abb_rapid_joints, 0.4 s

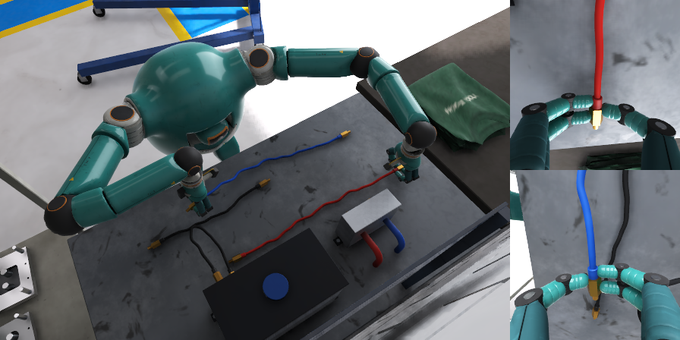R joints 119 70 -70 135 107 -95 81, 351 -157 64, -2 -11 -99, 98 19 -4, 10, tips 0 -16 129, 12 10 130, -12 13 130. L joints 102 81 -70 74 91 -96 12, 566 459 23, -7 13 -99, -99 8 8, 10, tips 0 16 129, 12 -10 130, -12 -12 130. Torso joints 370. Base. Camera 848 -188 998, -47 22 -86, 51 86 -5
T_ROB_R: MoveAbsJ [118.8,69.9,-70.0,134.8,107.3,-95.2,80.9], vmax, fine, tool0;
T_ROB_R: g_MoveTo 10.3;
T_ROB_R: Set_thumb [0.0,-15.9,129.0];
T_ROB_R: Set_index [11.5,10.0,129.6];
T_ROB_R: Set_middle [-11.5,13.1,129.6];
T_ROB_L: MoveAbsJ [101.9,81.2,-70.0,73.9,90.8,-96.2,12.0], vmax, fine, tool0;
T_ROB_L: g_MoveTo 10.0;
T_ROB_L: Set_thumb [0.0,16.2,129.1];
T_ROB_L: Set_index [11.5,-9.8,130.0];
T_ROB_L: Set_middle [-11.5,-12.0,129.7];
Set_torso [369.6];
Set_base [0.0,0.0,0.0];

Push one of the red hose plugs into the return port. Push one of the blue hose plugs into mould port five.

T_ROB_R: MoveAbsJ [121.4,63.9,-67.2,125.5,107.6,-99.5,62.1], vmax, fine, tool0;
T_ROB_R: g_MoveTo 0.0;
T_ROB_R: Set_thumb [0.0,0.4,118.6];
T_ROB_R: Set_index [11.5,-3.0,121.6];
T_ROB_R: Set_middle [-11.5,-0.8,122.4];
T_ROB_L: MoveAbsJ [98.7,90.9,-68.4,80.3,93.7,-96.5,14.3], vmax, fine, tool0;
T_ROB_L: g_MoveTo 0.0;
T_ROB_L: Set_thumb [0.0,0.1,118.9];
T_ROB_L: Set_index [11.5,3.0,122.3];
T_ROB_L: Set_middle [-11.5,1.3,122.6];
